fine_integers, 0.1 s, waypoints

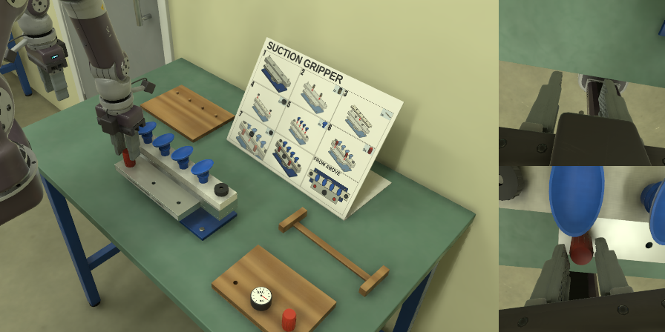R 383 27 132, 0 0 -100, 29 -96 0, 31. L 349 254 212, 0 0 -100, 0 -100 0, 44. Base. Camera -35 -786 838, 54 53 -65, 70 -71 0
38337,2715,13244,-31042,-4625,40,3090,34936,25379,21156,-31416,-72,-9,4441,0,0,0

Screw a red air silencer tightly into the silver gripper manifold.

38368,2711,13037,-31052,-4376,-29,3090,34908,25329,21172,-31418,-65,-40,4441,-17,1,0
